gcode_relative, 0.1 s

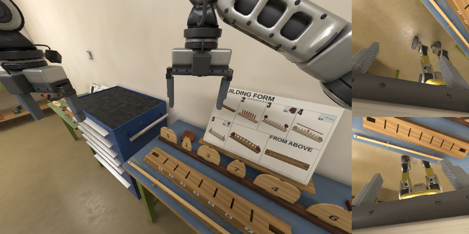R 404 -16 399, 0 0 -100, 0 -100 0, 110. L 362 340 366, 0 0 -100, 0 -100 0, 110. Base. Head 5 33. Camera 129 9 532, 84 8 -54, 9 -100 0

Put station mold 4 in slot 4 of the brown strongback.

M100 (base) 7.3 -0.2 -2.2
